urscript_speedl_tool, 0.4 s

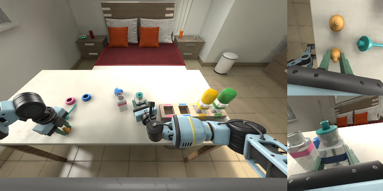R -28 456 360, -37 17 91, 93 0 37, 51. L -388 489 204, 0 100 0, 19 0 98, 27. Base. Head 0 49. Camera 508, 0 75 66, 100 0 0

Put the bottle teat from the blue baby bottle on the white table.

speedl(in_tool([0.000, 0.000, 0.000, 0.00, 0.00, 0.00]), a=5) # right
rq_move(162) # right
speedl(in_tool([0.000, 0.000, 0.009, 0.00, 0.00, 0.00]), a=5) # left
rq_move(204) # left
set_base([0.000, 0.000, 0.000])
set_head([0.00, 0.00])
